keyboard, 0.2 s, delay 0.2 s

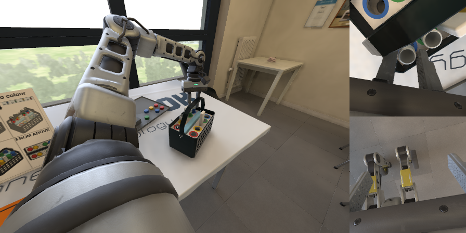R 369 144 -91, 0 100 0, 53 0 -85, 110. L 91 294 501, 2 99 -16, -99 -1 -15, 28. Base. Head 58 36. Camera 1191, 0 59 81, 100 0 0

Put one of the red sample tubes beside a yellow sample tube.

L> a1 r24 w1 q1 z10
